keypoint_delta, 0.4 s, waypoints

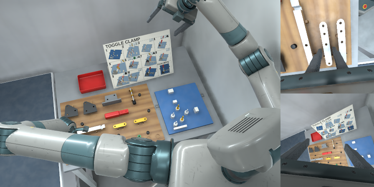R 93 735 777, -39 87 29, 88 45 -14, 128. L -361 1263 418, 0 100 0, 25 0 -97, 38. Camera 1292, -1 86 51, 100 1 0

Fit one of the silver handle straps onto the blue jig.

R500500500 L500494500490501537509501463
